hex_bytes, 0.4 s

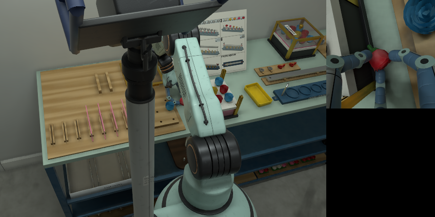R 159 1004 934, 48 78 -40, -66 62 42, 32, tips 0 -24 146, 21 12 145, -21 12 145. Base. Camera 1030, 5 75 66, 100 -7 0

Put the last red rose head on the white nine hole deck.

8057D57C7800800800E1D8008008007F27F97FA800800800800800800
